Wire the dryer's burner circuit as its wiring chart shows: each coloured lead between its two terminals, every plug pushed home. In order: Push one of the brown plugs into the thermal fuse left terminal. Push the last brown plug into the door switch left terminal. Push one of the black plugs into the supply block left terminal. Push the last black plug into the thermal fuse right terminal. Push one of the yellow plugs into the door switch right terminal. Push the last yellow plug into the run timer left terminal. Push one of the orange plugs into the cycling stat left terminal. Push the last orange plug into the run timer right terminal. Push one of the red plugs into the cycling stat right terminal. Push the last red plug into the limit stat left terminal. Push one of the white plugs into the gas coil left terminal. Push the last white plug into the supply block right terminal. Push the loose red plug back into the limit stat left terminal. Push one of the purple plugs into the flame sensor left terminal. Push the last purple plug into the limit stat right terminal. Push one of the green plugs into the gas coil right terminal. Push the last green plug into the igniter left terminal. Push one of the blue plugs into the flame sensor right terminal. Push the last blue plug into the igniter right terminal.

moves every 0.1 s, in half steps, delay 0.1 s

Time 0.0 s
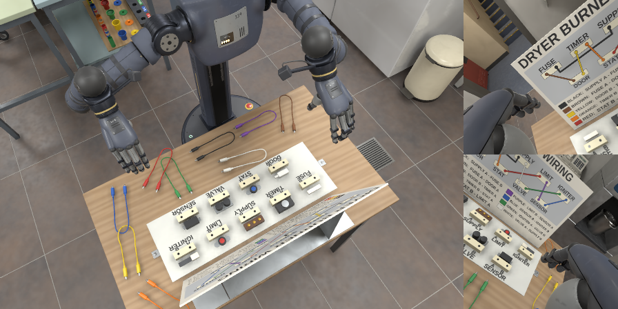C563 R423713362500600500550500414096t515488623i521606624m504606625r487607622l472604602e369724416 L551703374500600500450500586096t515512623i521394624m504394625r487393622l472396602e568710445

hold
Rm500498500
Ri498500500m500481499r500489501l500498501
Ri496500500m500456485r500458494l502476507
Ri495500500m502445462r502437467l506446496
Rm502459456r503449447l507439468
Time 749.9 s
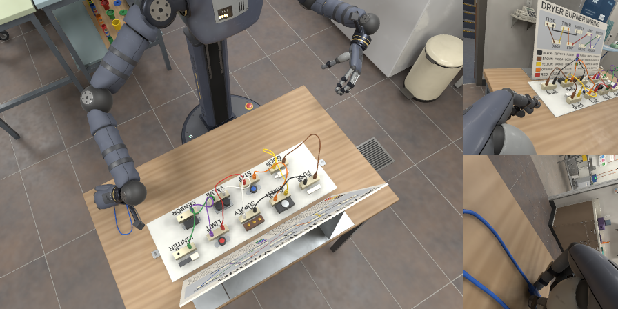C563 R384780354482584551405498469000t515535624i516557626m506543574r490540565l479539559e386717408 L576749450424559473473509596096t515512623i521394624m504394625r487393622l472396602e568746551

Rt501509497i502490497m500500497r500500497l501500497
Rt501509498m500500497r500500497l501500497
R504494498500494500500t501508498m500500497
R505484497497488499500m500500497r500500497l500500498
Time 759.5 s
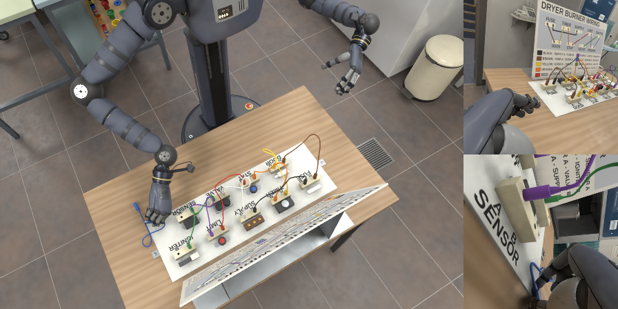C563 R422780333442573463536482408004t514533624i515562626m507544571r490541563l479539557e379716415 L576749450424559473473509596096t515512623i521394624m504394625r487393622l472396602e567746551

Rt502501500i500498500m500500503r500500503l500500502
R500502500t502505499i501494498m500500502r500500502l500500501
Rt502508498i501491497m500500497r500500498l500501498
Rm500500497l501501497
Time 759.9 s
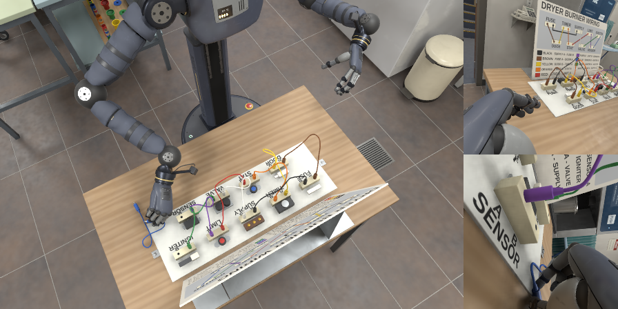C563 R422780333442573463535481408001t514535624i516558625m507544571r490541564l478539557e380717415 L576749450424559473473509596096t515512623i521394624m504394625r487393622l472396602e567746551

Rm500500497
Rt502507498m500500497r500500497l501501498
Rl500500498
Rm500500497r500500497l500500498
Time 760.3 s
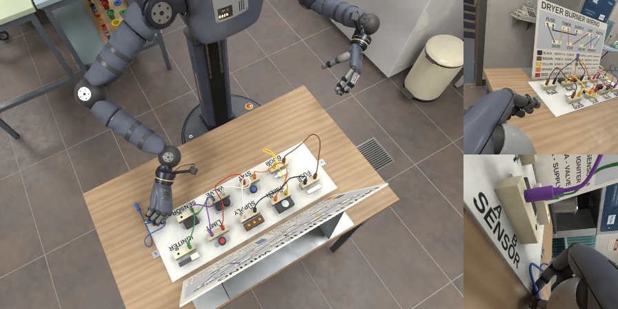C563 R422781333442573463535481408001t514535623i516558625m507544568r490541560l479540554e380717415 L576749450424559473473509596096t515512623i521394624m504394625r487393622l472396602e567746551

Rm500500497r500501497l500500498
hold
Rm500500497r500501498l500501498
hold
Rm500501498r500501498
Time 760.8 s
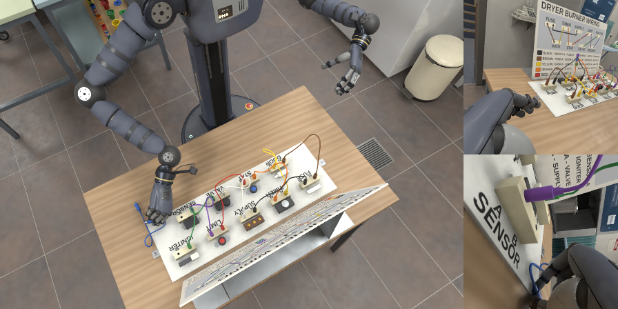C563 R422781333442573463535481408001t514535623i516558625m507544564r490542557l478541552e380717415 L576749450424559473473509596096t515512623i521394624m504394625r487393622l472396602e567746551

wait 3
Rt502508498r499501500l500501499
Rt502509498i501493498
hold
hold
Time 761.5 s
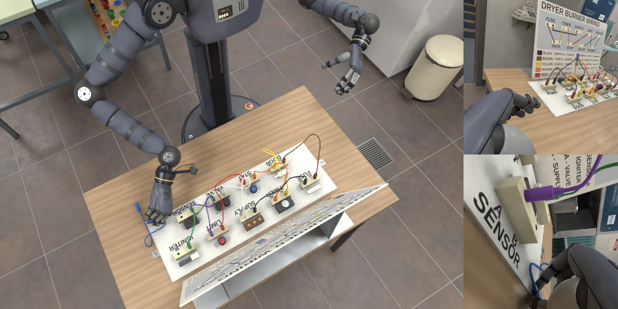C563 R422781333442573463535481408001t514536624i516558625m507545563r489543556l478542551e380717415 L576749450424559473473509596096t515512623i521394624m504394625r487393622l472396602e567746551

Rt502509497i501492498
hold
hold
hold
